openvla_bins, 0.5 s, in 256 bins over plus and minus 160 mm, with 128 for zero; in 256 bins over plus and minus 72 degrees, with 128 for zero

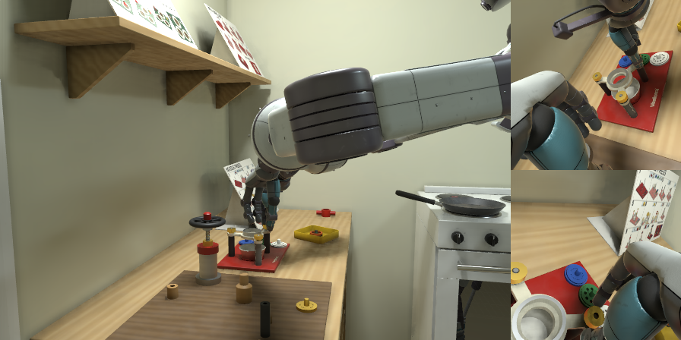R 39 178 1401, 1 99 11, -27 -11 96, 18, tips 21 31 153, 23 85 155, 9 54 93. L 20 134 1137, 1 99 12, 52 10 -85, 49, tips 21 -23 153, 30 -93 155, 6 -93 154. Base. Camera 457, -1 -99 -12

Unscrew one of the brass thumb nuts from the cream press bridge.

128 128 128 128 128 128 24 128 132 128 129 124 128 128 128 128 128 128 128 128 128 128 106 128 128 128 128 128 128 128 128 128 128 128 128
